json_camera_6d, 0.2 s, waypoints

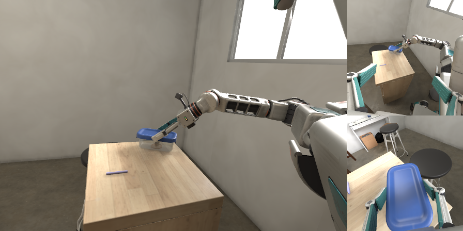R -67 80 826, -81 53 23, 12 -24 96, 97. L 13 -110 168, 5 27 96, 98 15 -10, 144. Camera 355, 10 -96 -25
{"right": {"position": [-0.067, 0.080, 0.826], "rotation": [-0.569, -0.811, -0.135, 0.118, -0.244, 0.963], "gripper": 0.097}, "left": {"position": [0.013, -0.110, 0.168], "rotation": [0.171, -0.950, 0.261, 0.984, 0.150, -0.099], "gripper": 0.144}}

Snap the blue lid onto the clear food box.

{"right": {"position": [-0.067, 0.085, 0.827], "rotation": [-0.570, -0.811, -0.129, 0.118, -0.236, 0.964], "gripper": 0.086}, "left": {"position": [0.013, -0.109, 0.168], "rotation": [0.170, -0.950, 0.261, 0.984, 0.149, -0.099], "gripper": 0.144}}
